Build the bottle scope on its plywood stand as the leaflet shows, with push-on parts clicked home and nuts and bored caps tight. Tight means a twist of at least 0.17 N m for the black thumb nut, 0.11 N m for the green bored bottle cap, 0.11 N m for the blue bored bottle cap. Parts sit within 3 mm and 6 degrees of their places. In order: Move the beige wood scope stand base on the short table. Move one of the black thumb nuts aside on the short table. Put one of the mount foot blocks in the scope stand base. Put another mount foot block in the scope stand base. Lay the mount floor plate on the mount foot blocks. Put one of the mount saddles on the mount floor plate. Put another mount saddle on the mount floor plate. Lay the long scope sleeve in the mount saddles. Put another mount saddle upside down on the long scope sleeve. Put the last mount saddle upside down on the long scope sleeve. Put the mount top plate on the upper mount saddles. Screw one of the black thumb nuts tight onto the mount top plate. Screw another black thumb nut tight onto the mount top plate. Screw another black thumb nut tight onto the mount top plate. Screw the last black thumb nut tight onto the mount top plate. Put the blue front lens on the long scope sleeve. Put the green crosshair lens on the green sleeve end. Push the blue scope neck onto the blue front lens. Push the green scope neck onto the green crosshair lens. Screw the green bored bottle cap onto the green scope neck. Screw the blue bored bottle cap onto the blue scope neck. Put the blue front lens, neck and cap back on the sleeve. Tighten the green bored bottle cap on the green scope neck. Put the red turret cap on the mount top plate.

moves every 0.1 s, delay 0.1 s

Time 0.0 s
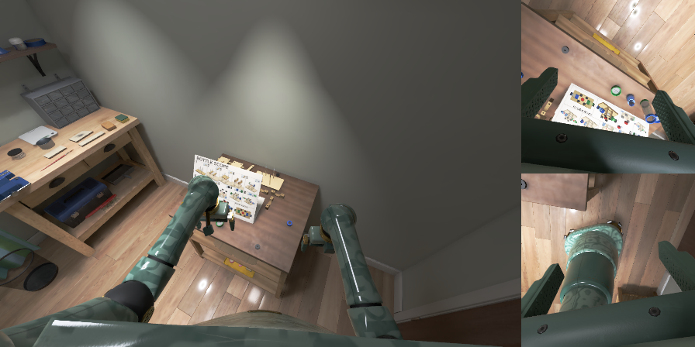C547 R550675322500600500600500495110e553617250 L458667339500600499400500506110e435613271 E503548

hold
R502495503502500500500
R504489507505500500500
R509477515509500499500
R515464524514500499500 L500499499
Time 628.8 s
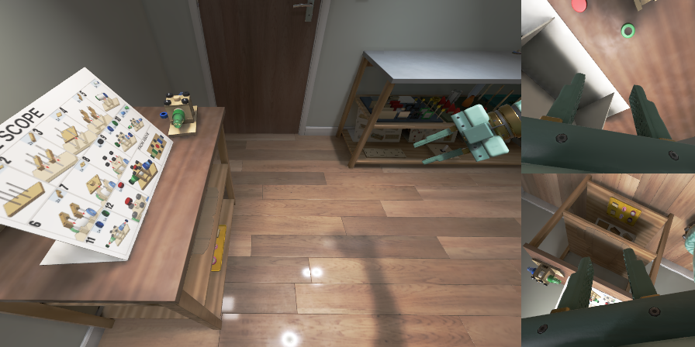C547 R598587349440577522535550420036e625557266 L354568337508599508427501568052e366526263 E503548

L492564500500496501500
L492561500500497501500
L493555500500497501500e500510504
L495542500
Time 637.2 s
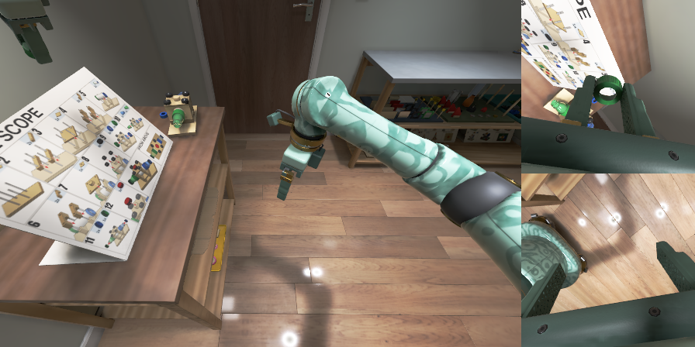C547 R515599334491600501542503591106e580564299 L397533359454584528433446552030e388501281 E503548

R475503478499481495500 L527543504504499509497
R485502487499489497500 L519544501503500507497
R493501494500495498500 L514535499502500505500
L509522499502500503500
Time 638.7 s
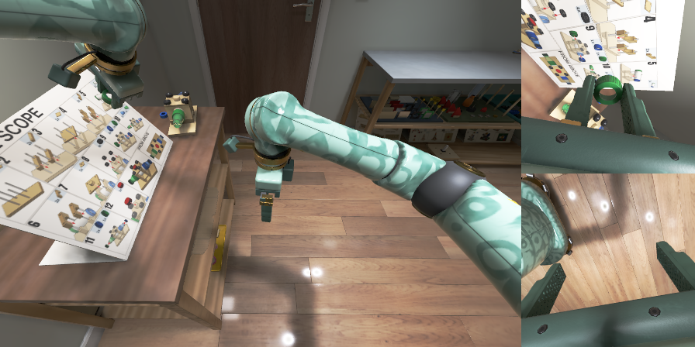C547 R503601325500600500512500599106e570562302 L413556362440572534443431546030e396505291 E503548

R500490499e505476501 L500490498e502490497
R500482499e506456499 L500481498501500500500e503483495
R501475499501500500500e505450496 L500474497e503479495
R501472499e503452495 L500472498e504479495
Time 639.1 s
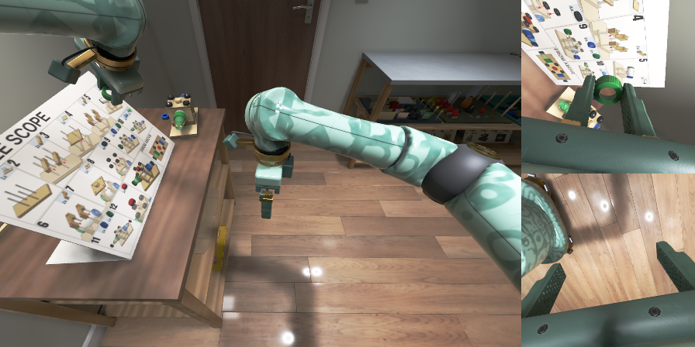C547 R503600327500600500512500599106e571553305 L413554365440572534443431545030e398504293 E503548

R500474500e501458494 L500475500e504480495
R500477500e499466494 L500478500e503482496
R500479499e499471494 L500480499e503484497
R500481499e499474494 L500481499e503485497
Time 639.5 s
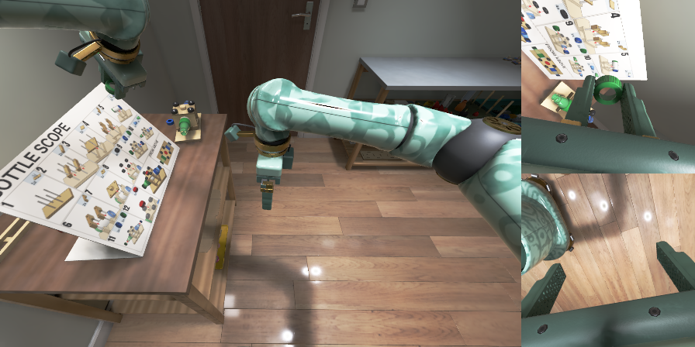C547 R503598331500600500512500599106e572548307 L413553368440572534443431545030e399506295 E503548

R500482500e499476494 L500483500e503486498
R500483500e498477494 L500483500e502487499
R500483500e498475494 L500483500e502487499
R500486499e498477494 L500486500e502489500
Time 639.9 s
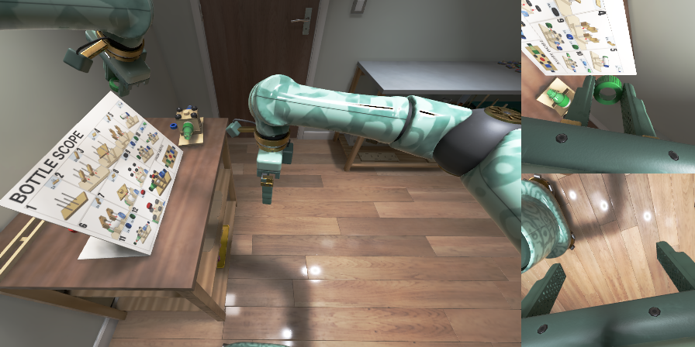C547 R503599335500600500512500599106e571545308 L414554372440572534443431545030e400508298 E503548

R500492500e498484495 L500492500e502494501
R500498500499500501500e499493497 L500498501e501499502
hold
L500500500499500500500
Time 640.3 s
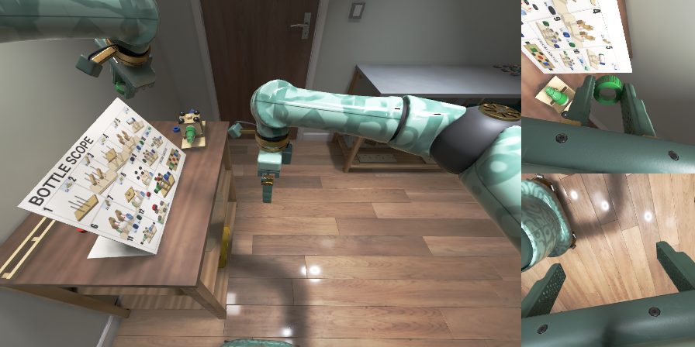C547 R504602338499600499512501599106e570544309 L414557375440572534443431545030e401510300 E503548

hold
hold
hold
B501499501
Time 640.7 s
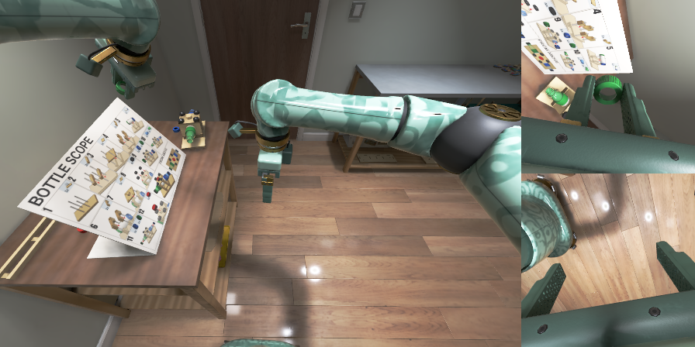C547 R504602338499600499512501599106e570543309 L414557375440572534443432546030e401510300 E503548

B502497503
B502496505
B503494506
B505492508
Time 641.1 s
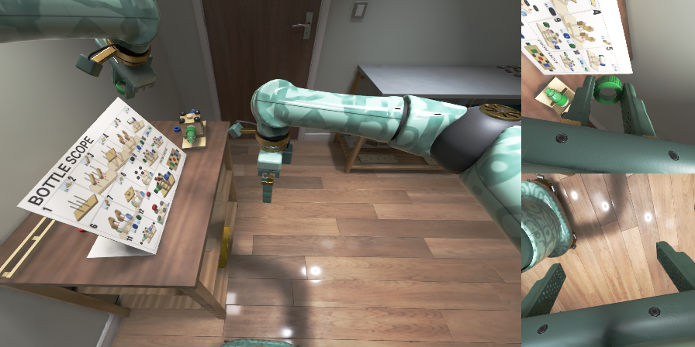C547 R504602338499600499512501599106e570543309 L414557375440572534443432546030e402510300 E503548

B506491510
B506490511
B507488513
B508487514
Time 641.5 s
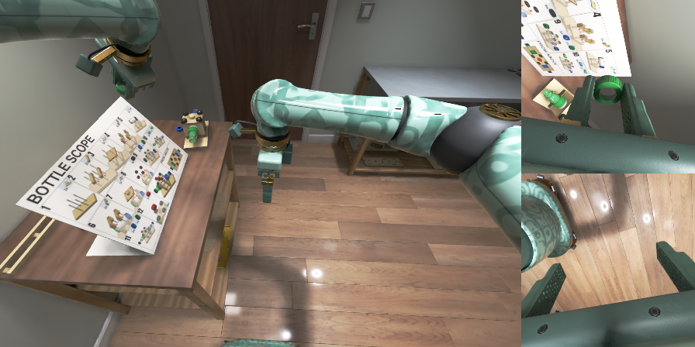C547 R504602338499600499512501599106e570543308 L414557375440572534443432546030e401510300 E503548

B509485516
B510484517
B511483519
L500499499 B512481520
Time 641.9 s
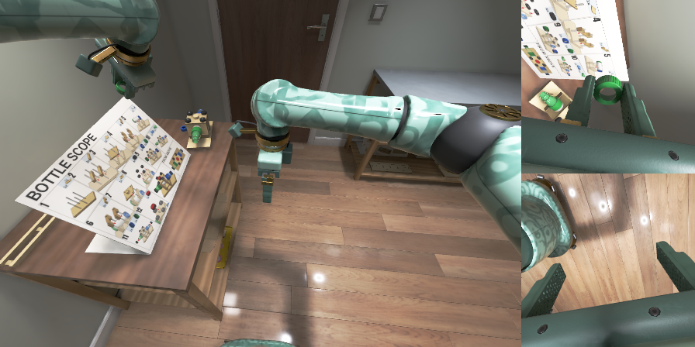C547 R504602338499600499512501599106e570543308 L414557375440572534443432546030e401510300 E503548

B513480522
B514479523
B515477524
B515476526
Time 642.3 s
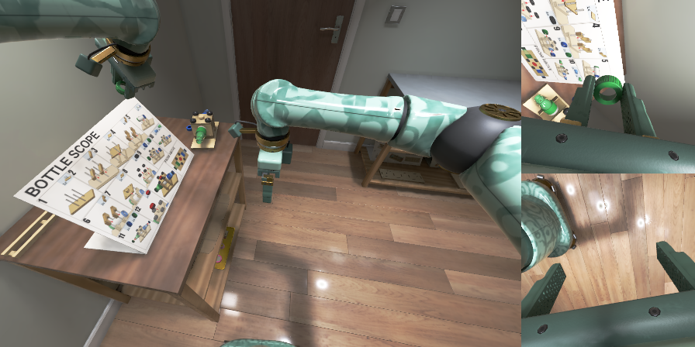C547 R504602338499600499512501599106e570543309 L414557375440572534443432546030e402510300 E503548

B516475527
B517474528
B518473530
B518472531
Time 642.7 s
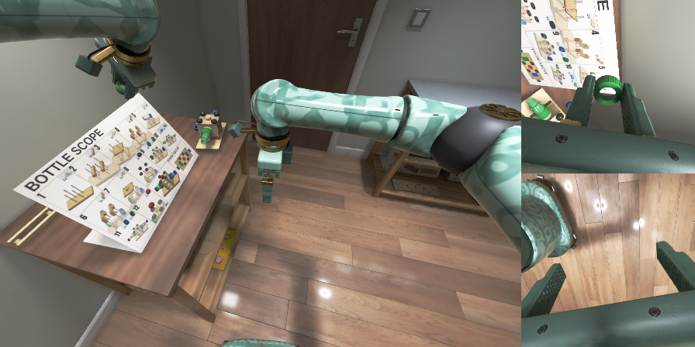C547 R504602338499600499512501599106e570543307 L414557375440572534443432546030e401510301 E503548

B519470532
B520469533
B520469534
B520468535
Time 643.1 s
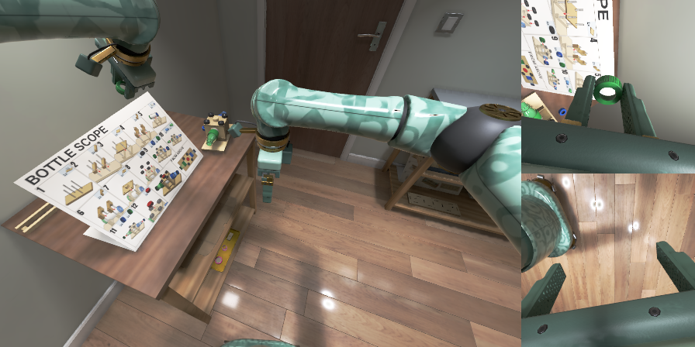C547 R503602338499600499512501599106e570543309 L414557375440572534443432546030e401510300 E503548

B521467536
B522466537
B523465538
B523465538
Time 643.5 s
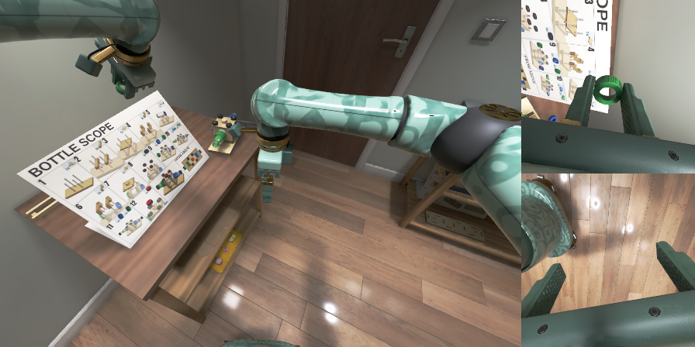C547 R503602338499600499512501599106e569543307 L414557375440572534443432546030e400510301 E503548

B524465539
B524464540
B524463540
B525462541
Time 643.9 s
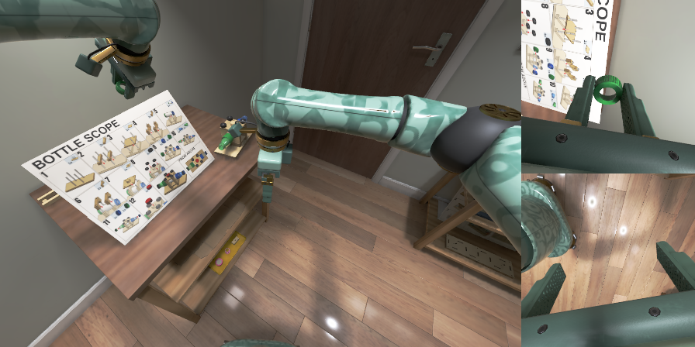C547 R504602338499600499512501599106e570543309 L414557375440572534443432546030e401510300 E503548

B525462542
B525462542
B526461542
B526461542
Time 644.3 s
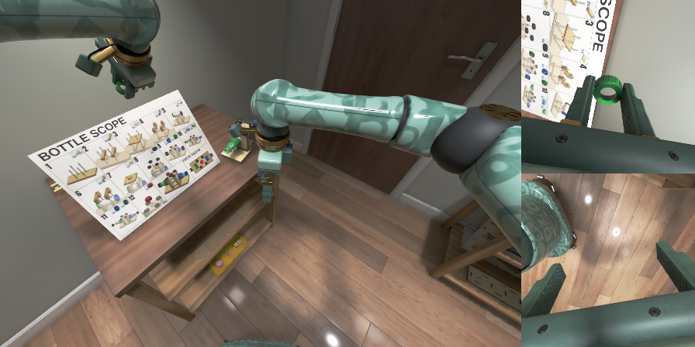C547 R504602338499600499512501599106e570543309 L414557375440572534443432546030e401510300 E503548

B526461543
B526460544
B526461543
B526461543
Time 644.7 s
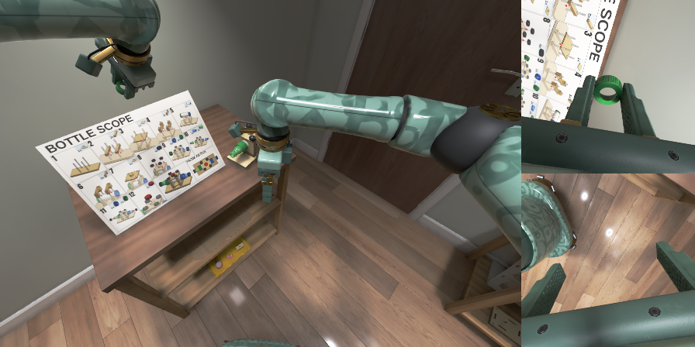C547 R503602338499600499512501599106e570543309 L414557375440572534443432546030e401510300 E503548

B526460544
B526460544
B526460543
B526461543
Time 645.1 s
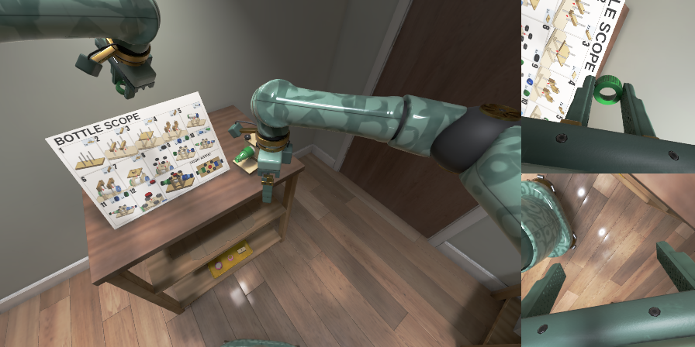C547 R504602338499600499512501599106e570543309 L414557375440572534443432546030e401510300 E503548

B526461542
B526461542
B525462542
B525462542
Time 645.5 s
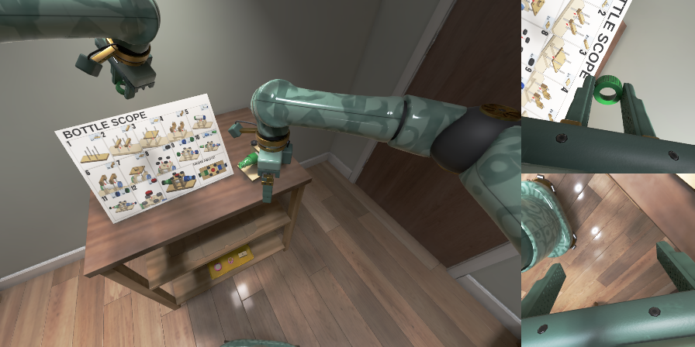C547 R503602338499600499512501599106e569543306 L414557375440572534443432546030e400510301 E503548

B525462542
B525462541
B524463540
B524464540
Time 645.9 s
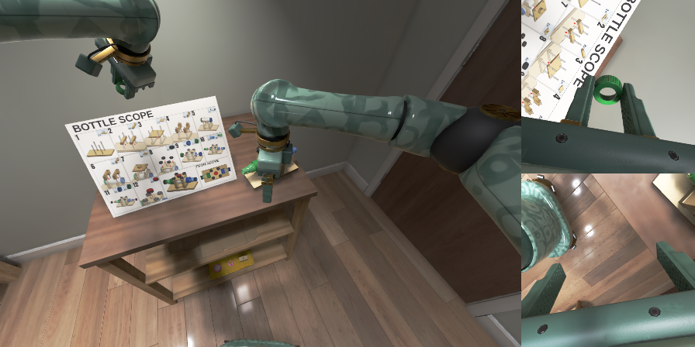C547 R503602338499600499512501599106e570543309 L414557375440572534443432546030e401510300 E503548

B523465539
B523465538
B522466537
B522467536
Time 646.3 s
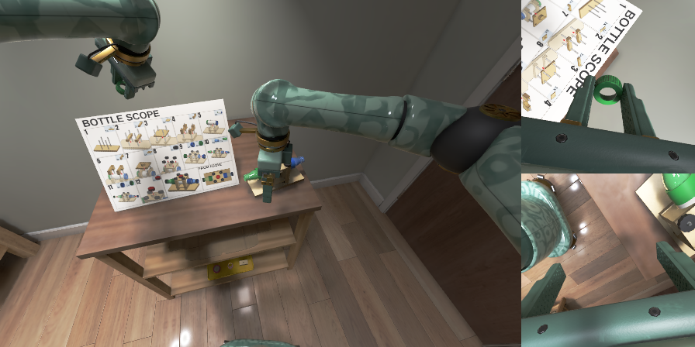C547 R504602338499600499512501599106e570543307 L414557375440572534443432546030e401510301 E503548

B521467535
B520468535
B520470533
B520470532
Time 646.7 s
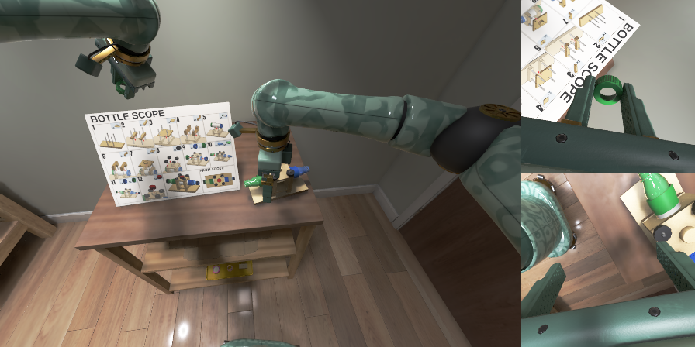C547 R503602338499600499512501599106e569543307 L414557375440572534443432546030e400510301 E503548

B519471531
B518472531
B517474529
B516474528
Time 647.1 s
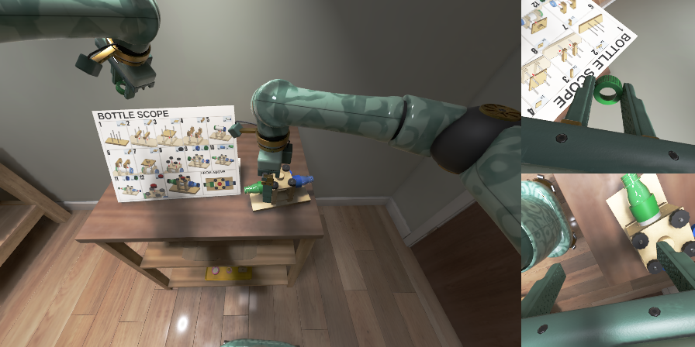C547 R503602338499600499512501599106e570543307 L414557375440572534443432546030e401510301 E503548

B515476526
B515477525
B515478524
B513479523
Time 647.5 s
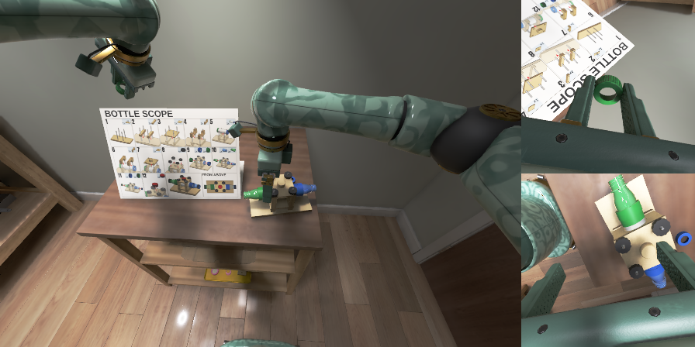C547 R503602338499600499512501599106e570543309 L414557375440572534443432546030e401510300 E503548

B512480521
B511482519
B511483518
B510484517
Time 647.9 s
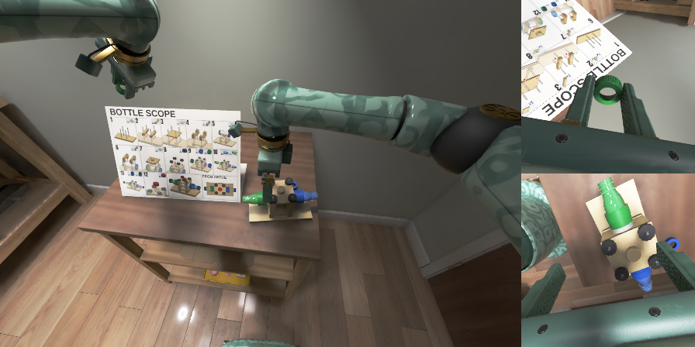C547 R504602338499600499512501599106e570543309 L414557375440572534443432546030e401510300 E503548

B509486515
B508488513
B507489512
B506490511
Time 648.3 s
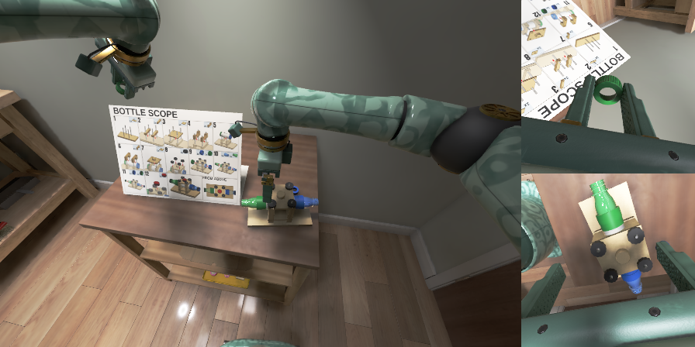C547 R504602338499600499512501599106e570543308 L414557375440572534443432546030e401510300 E503548

B505492509
B504494507
B503495505
B502496504
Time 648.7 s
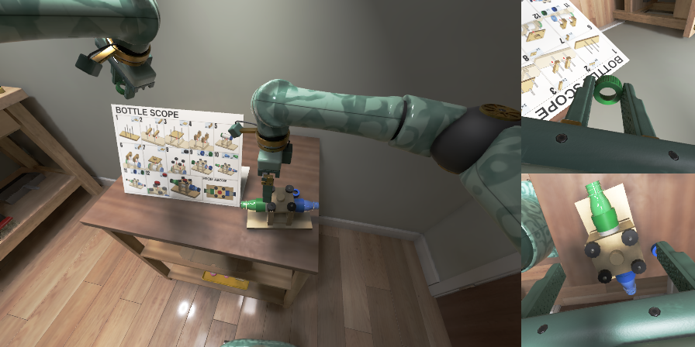C547 R504602338499600499512501599106e570543308 L414557375440572534443432546030e401510300 E503548

hold
hold
hold
hold
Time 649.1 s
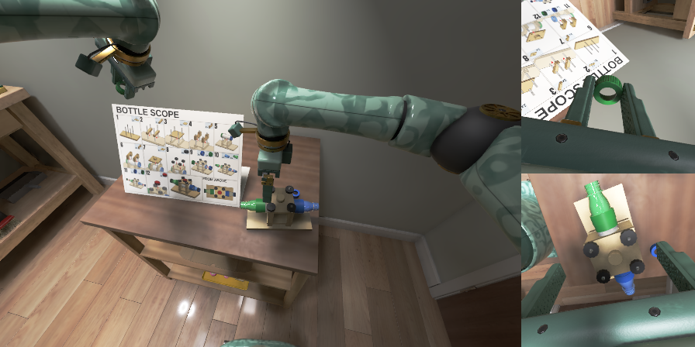C547 R504602338499600499512501599106e570543309 L414557375440572534443432546030e401510300 E503548

hold
B500498501
B499489507
B499475517
B499463524
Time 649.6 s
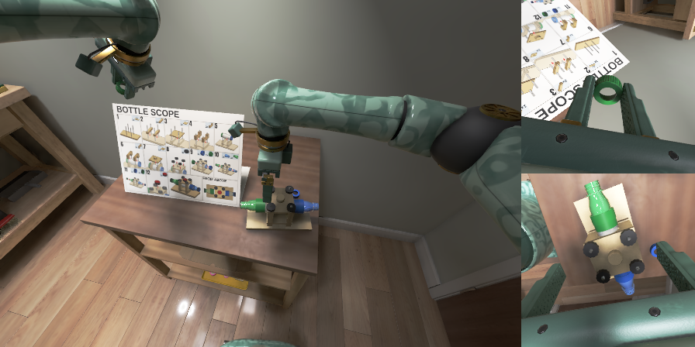C547 R504602338500600499512501599106e572543309 L414557375440573534443432546030e404510299 E503548

B499457528
B499459527
B499468521
B499483512
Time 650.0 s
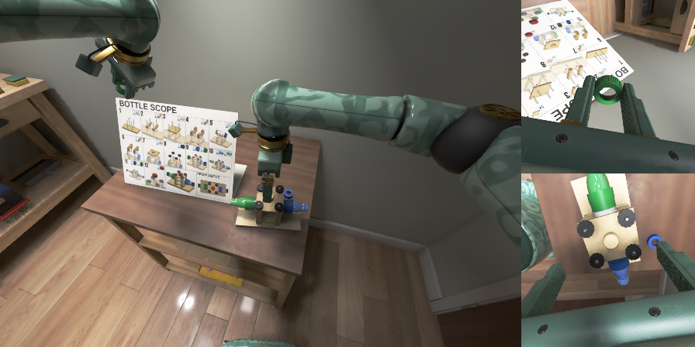C547 R503602338499600499512501599106e570543309 L414557375440572534444431546030e401510300 E503548

hold
hold
hold
hold
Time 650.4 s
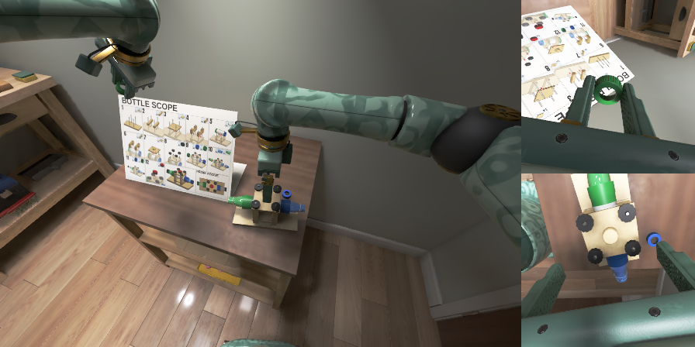C547 R504602338499600499512501599106e571543309 L414557375440573534443432546030e402510300 E503548

hold
hold
R499501500
R499507500
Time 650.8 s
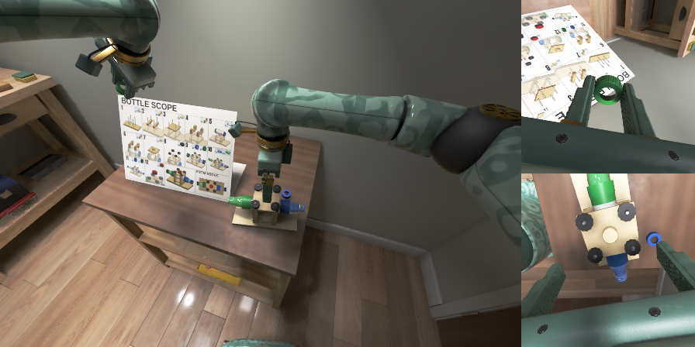C547 R504602338499600499512501599106e570544309 L414557375440572534443432546030e401510300 E503548

R499515500
R498525500
R497531500500500499500
R497530500
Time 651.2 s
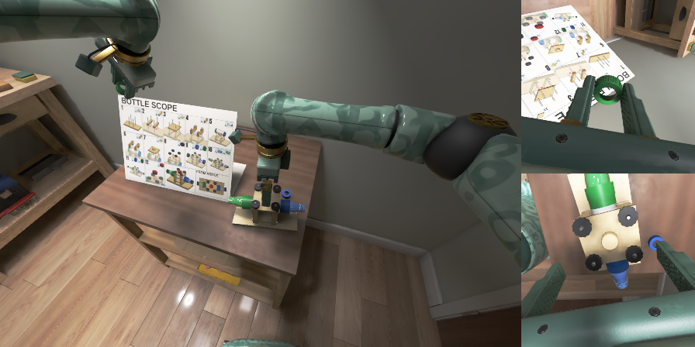C547 R503610338500600499512501599106e568550308 L414557375440572534443432546030e401510300 E503548

R498526500
R499520500501499500500
R500514500
R500511500
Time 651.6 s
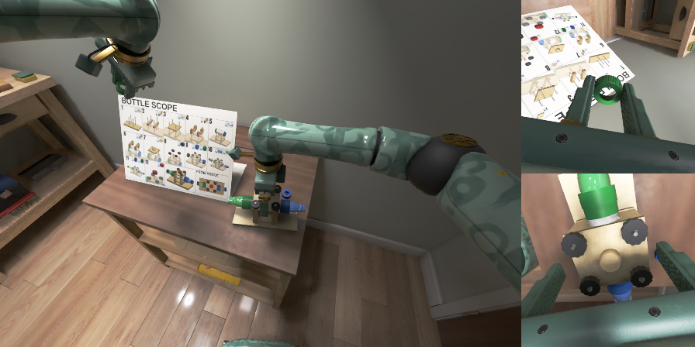C547 R502621338501600499512501599106e566556308 L414557375440572534443432546030e401510300 E503548

R500509500
R500506499
hold
hold
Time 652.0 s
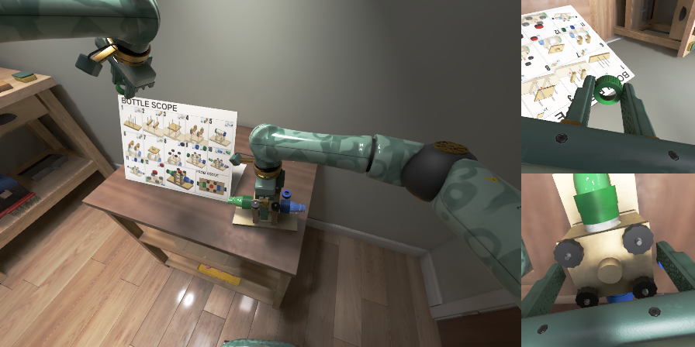C547 R502624338501600499512501599106e566558307 L414557375440572534443432546030e401510300 E503548

R500499500500500500460
R500499500500500500460
R500499499500500500460
R500499499500500500490
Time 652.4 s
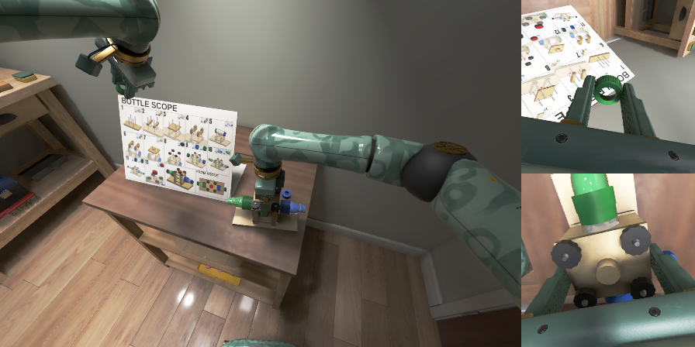C547 R502624338501600499512501599085e566558307 L414557375440572534443432546030e401510300 E503548

R500499499501500500490
R500499499501500500490
hold
R500495499
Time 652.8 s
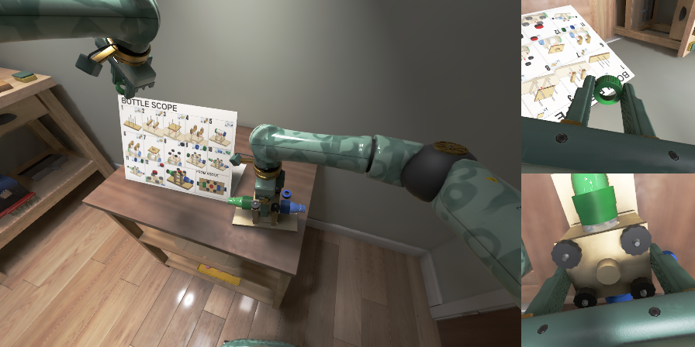C547 R502624338501600499512501599085e566558307 L414557375440572534443432546030e401510300 E503548

R500491499
hold
hold
hold
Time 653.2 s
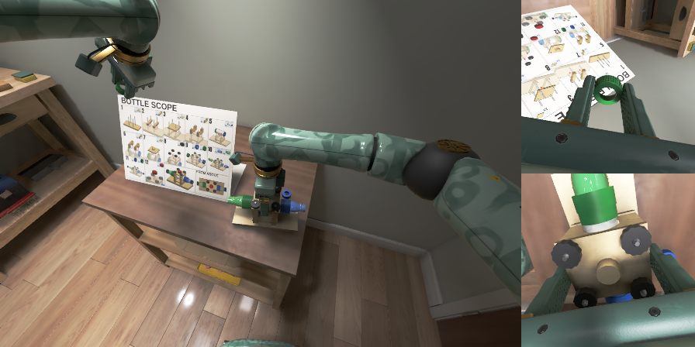C547 R502623338501600500512500599085e566557307 L414557375440572534443432546030e401510300 E503548

hold
R499496494
R498496488500499500500
R497494484
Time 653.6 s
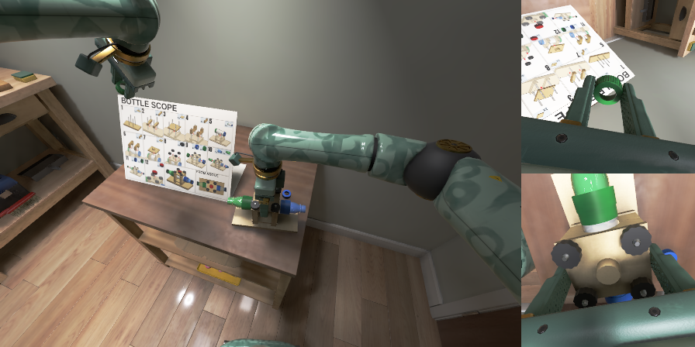C547 R502623336501600500511500599085e567557307 L414557375440572534443432546030e401510300 E503548

R497495483500498500500
R497498488
R499500493
R500501497
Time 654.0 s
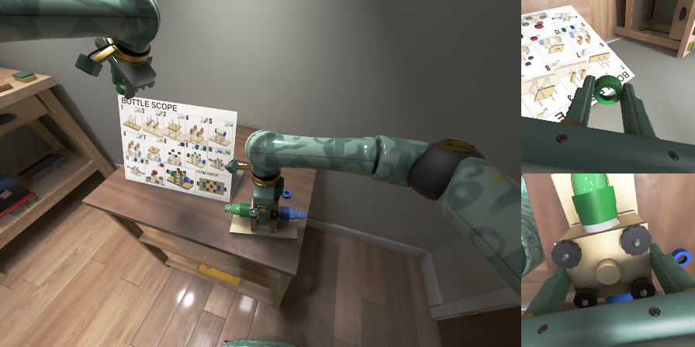C547 R501623331501600500509500600085e568557307 L414557375440572534443432546030e401510300 E503548

R500501498
R500499499
hold
hold
R500501499500500500519
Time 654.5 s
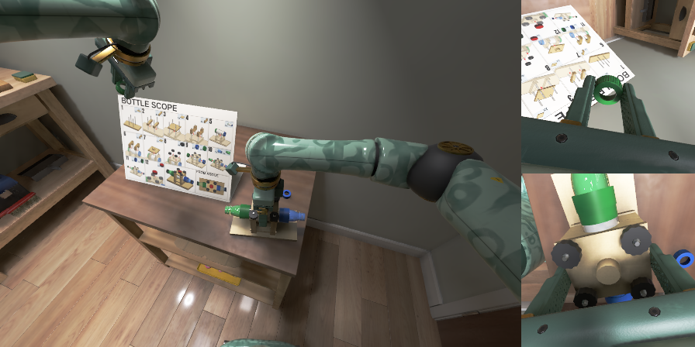C547 R501624331500600499509501600085e568557307 L414557375440572534443432546030e401510300 E503548

hold
R500501499
hold
hold
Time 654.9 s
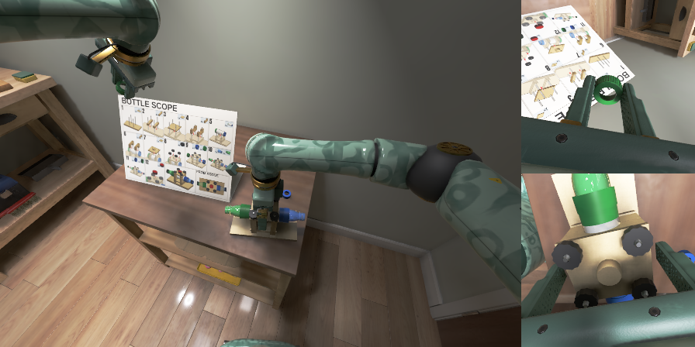C547 R500625331500600499509501600104e568558307 L414557375440572534443432546030e401510300 E503548

hold
R500491499
R500481499
R500470500
R502465501500501500482
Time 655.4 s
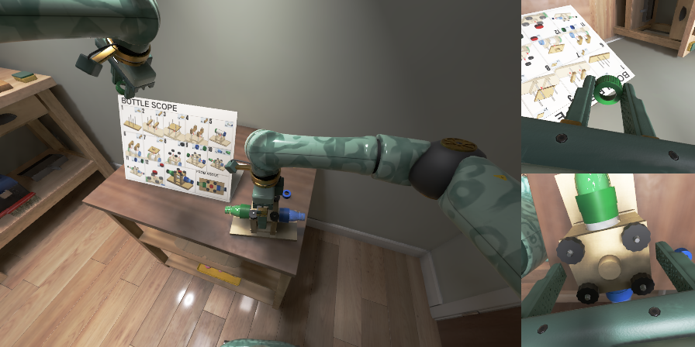C547 R500619331500600500509500600104e569553308 L414557375440572534443432546030e401510300 E503548

R509472509501509501500
R517484519502520502460
R523493527502528502467
R527498532502532503500
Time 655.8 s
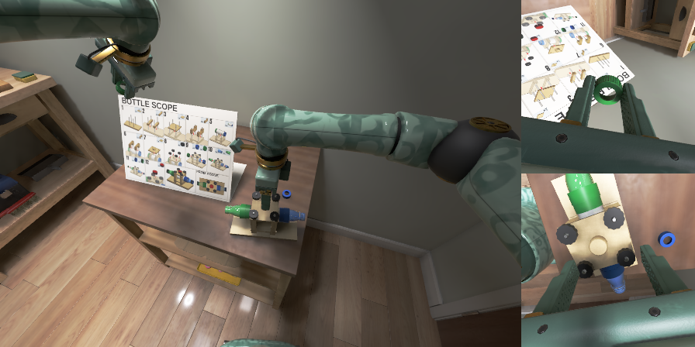C547 R504609335499600501524499597062e572547308 L414557375440572534443432546030e401510300 E503548

R529500533502533504500
R528502533502532504500
R524512528502528503500
R520525522502522503500
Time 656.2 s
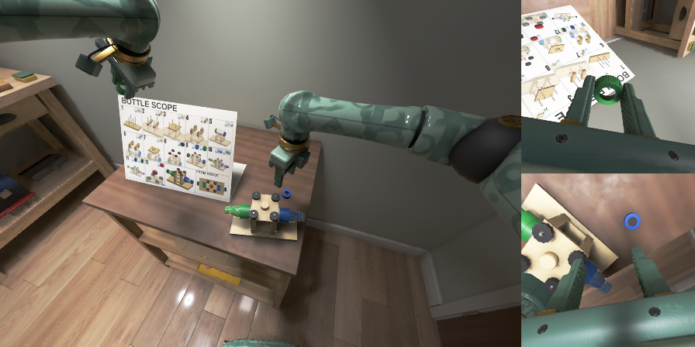C547 R517610351495600506571499570053e579547306 L414557375440572534443432546030e401510300 E503548

R512541513502514502500
R506549506501506501500
R501540501
R499526500501500500500
